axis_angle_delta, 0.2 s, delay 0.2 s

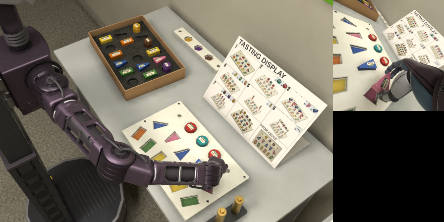R 404 -540 69, 0 0 -100, 86 50 0, 43, tips 13 10 104, 22 68 106, 4 65 105, -8 34 54, -18 33 49. Base. Camera -32 -921 1119, 35 52 -78, 83 -55 0

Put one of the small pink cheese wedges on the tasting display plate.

position: -0.4 -0.6 -1.7; rotation: -0.89 -0.45 0.06 0.1; gripper: 4.0; thumb: 0.0 0.1 0.0; index: -0.2 -0.3 0.0; middle: 0.2 0.0 0.0; ring: 0.0 0.0 0.0; little: 0.0 0.0 0.0
base: 0.0 0.0 0.0
